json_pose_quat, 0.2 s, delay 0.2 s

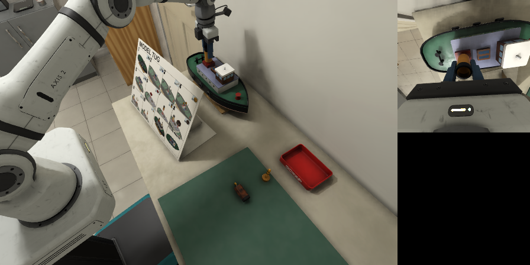R 754 223 174, -1 0 -100, -19 -98 0, 32. Base. Camera 307 -386 675, 28 50 -82, 79 -60 -10
{"arm": {"position": [0.754, 0.223, 0.174], "rotation": [0.001, -0.995, 0.097, 0.004], "gripper": 0.032}, "base": [0.000, 0.000, 0.000]}

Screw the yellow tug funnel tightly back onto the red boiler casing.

{"arm": {"position": [0.754, 0.223, 0.169], "gripper": 0.023}}
